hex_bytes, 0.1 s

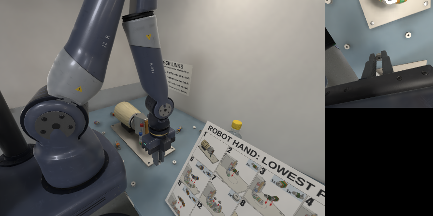R -1 415 392, 1 100 -1, 77 0 64, 15. Base. Camera 500, 1 46 89, 100 -3 0

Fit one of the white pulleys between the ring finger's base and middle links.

94C8527A68017ED7AAFFD800800800
